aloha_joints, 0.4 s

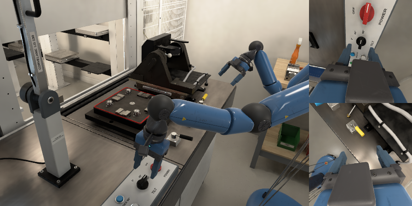R joints 2 19 127 31 -113 -43, 541 -123 152, 45 46 -76, 84 -51 19, 94. L joints 42 61 47 -1 -98 -133, 589 677 109, 12 12 -98, -99 2 -12, 54. Torso joints 649. Camera 312 1147 653, 42 -77 -49, -87 -49 4
[0.733, 1.062, 0.827, -0.010, -1.712, -2.314, 0.57, 0.030, 0.330, 2.223, 0.544, -1.969, -0.758, 1.00, 0.649]

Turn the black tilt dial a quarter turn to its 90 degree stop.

[0.736, 1.073, 0.948, -0.005, -1.844, -2.316, 1.00, 0.030, 0.330, 2.223, 0.544, -1.969, -0.758, 1.00, 0.649]
